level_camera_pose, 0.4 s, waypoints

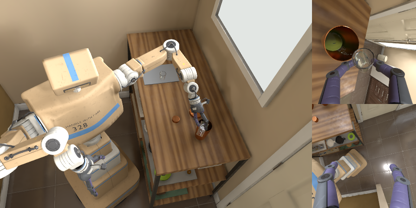R -167 966 334, 29 95 10, -8 13 -99, 126, tips 0 -74 146, 0 74 147. L 338 1128 676, 37 72 -59, 38 -70 -61, 35, tips 0 26 145, 0 -26 146. Base. Camera 2182, 6 81 59, 100 -7 0
R458741334529595510492513401126t500500500i500500500 L584782419537572441538430439035t500500500i500500500 B500500500

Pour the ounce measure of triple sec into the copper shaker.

R458741333529595510492513401126 L586782419536563431550425457020t500484495i500524491
